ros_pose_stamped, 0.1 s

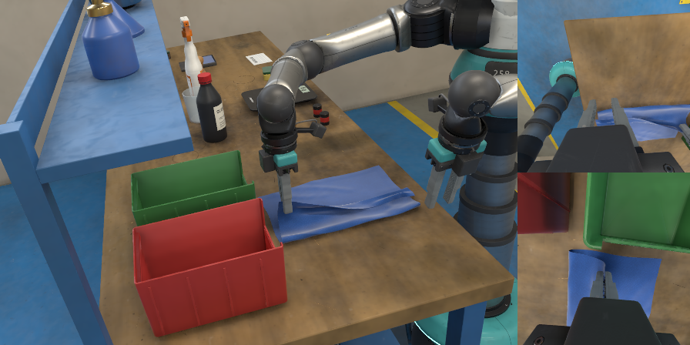R 469 -323 41, 0 0 -100, -68 -73 0, 2. L 415 -35 97, -18 -19 -97, 73 -68 0, 26. Camera 1175 119 622, -70 -50 -51, -52 85 -12
right_pose: {position: {x: 0.4691, y: -0.3232, z: 0.0409}, orientation: {x: 0.931, y: -0.364, z: 0.001, w: 0.001}}
right_gripper: {position: 0.0018}
left_pose: {position: {x: 0.4155, y: -0.0351, z: 0.0967}, orientation: {x: 0.909, y: 0.396, z: -0.120, w: 0.051}}
left_gripper: {position: 0.0262}

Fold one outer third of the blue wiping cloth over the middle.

right_pose: {position: {x: 0.4784, y: -0.3128, z: 0.0599}, orientation: {x: 0.931, y: -0.364, z: 0.002, w: -0.003}}
right_gripper: {position: 0.0000}
left_pose: {position: {x: 0.4156, y: -0.0351, z: 0.0966}, orientation: {x: 0.909, y: 0.396, z: -0.121, w: 0.051}}
